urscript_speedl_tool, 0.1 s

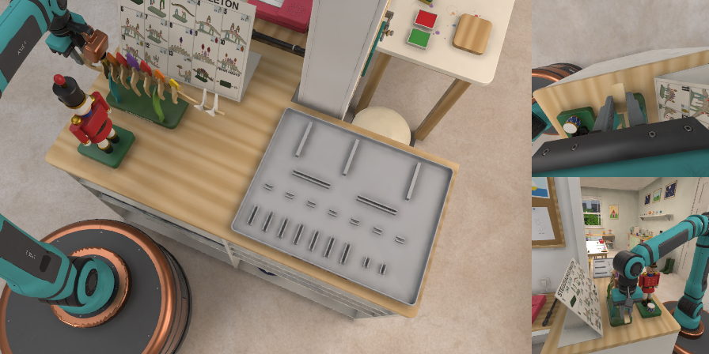R -520 1006 737, 0 100 0, 39 0 92, 21. Base. Camera 1146, 1 94 34, 100 -1 0

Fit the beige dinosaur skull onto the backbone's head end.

speedl(in_tool([0.004, -0.013, -0.010, 0.00, 0.00, 0.00]), a=5)
rq_move(254)
set_base([0.000, 0.000, 0.00])
